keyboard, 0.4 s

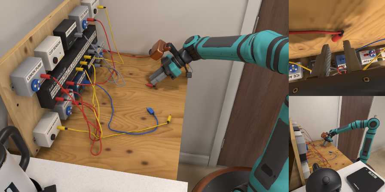R 33 704 942, -78 61 -15, 18 0 -98, 24. Camera 738, -1 65 76, 100 1 0

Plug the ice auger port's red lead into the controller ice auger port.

> r1 s5 e14
